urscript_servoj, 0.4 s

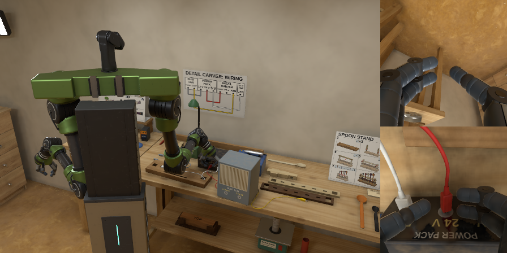R joints 23 10 87 -43 -90 -89, 488 -481 897, 10 -11 -99, 41 91 -5, 29, tips 0 -24 130, 12 23 131, -12 23 131. L joints 40 -20 132 -24 -76 -120, 327 449 988, 31 3 -95, -9 100 0, 15, tips 0 17 145, 12 -16 146, -12 -16 146. Torso joints 729. Base. Camera -1367 -252 2030, 91 -5 -42, -6 -100 0
servoj([0.3954, 0.1760, 1.5238, -0.7553, -1.5771, -1.5503]) # right
rq_move(195) # right
set_thumb([0.000, -0.024, 0.130]) # right
set_index([0.012, 0.023, 0.131]) # right
set_middle([-0.012, 0.023, 0.131]) # right
servoj([0.6970, -0.3526, 2.3097, -0.4149, -1.3207, -2.0911]) # left
rq_move(224) # left
set_thumb([0.000, 0.017, 0.145]) # left
set_index([0.012, -0.016, 0.146]) # left
set_middle([-0.012, -0.016, 0.146]) # left
set_torso([0.729])
set_base([0.000, 0.000, 0.0000])

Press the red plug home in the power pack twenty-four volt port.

servoj([0.3913, 0.1764, 1.4895, -0.7629, -1.5588, -1.5191]) # right
rq_move(197) # right
set_index([0.012, 0.022, 0.131]) # right
rq_move(223) # left
set_base([0.000, 0.000, -0.0001])
